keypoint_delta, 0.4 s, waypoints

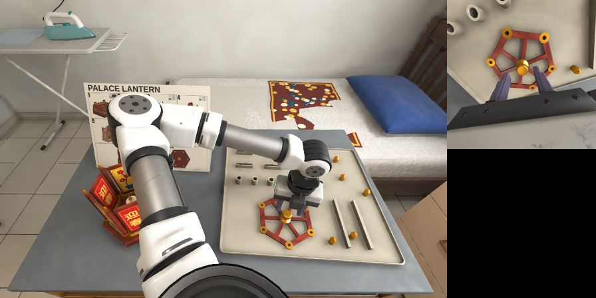R 189 578 303, 0 100 1, 97 0 -24, 48. Base. Head 0 47. Camera 646, 0 73 68, 100 0 0

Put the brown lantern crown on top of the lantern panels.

R500538497 B500500500
